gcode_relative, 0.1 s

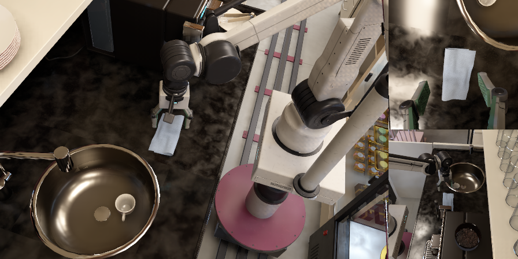R 450 239 1037, 1 0 -100, 95 32 1, 81. Base. Camera 307 820 1842, 7 -59 -81, -96 -27 11

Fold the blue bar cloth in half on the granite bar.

G91 G1 X5.0 Y1.8 Z-6.0 A-0.4 B-0.3 C6.9 S40.8
